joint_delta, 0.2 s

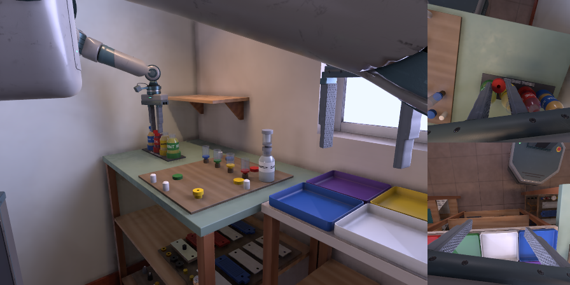R joints 54 51 -47 114 -105 110 -128, 541 -324 252, 0 0 -100, 0 100 0, 128. L joints 88 89 -111 100 86 -67 43, 423 631 147, 0 -1 -100, -52 85 -1, 33. Torso joints 838. Base. Camera 133 -619 374, 41 88 -23, 90 -43 -3

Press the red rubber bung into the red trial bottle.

R500500500499500500500500 L509487529380543464291496 B500500500
